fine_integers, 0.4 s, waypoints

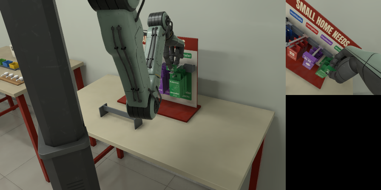R 398 383 1058, 0 0 -100, 81 58 0, 8, tips 19 41 148, 30 69 150, 7 68 150, -13 52 67. Base. Camera -78 -659 1522, 26 84 -47, 94 -34 -9
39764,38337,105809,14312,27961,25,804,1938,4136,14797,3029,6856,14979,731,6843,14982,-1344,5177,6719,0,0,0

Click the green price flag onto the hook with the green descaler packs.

39582,38135,105779,14181,28026,180,0,2159,6211,14070,2844,5759,14577,718,5769,14438,-1342,5181,6712,14,-4,0
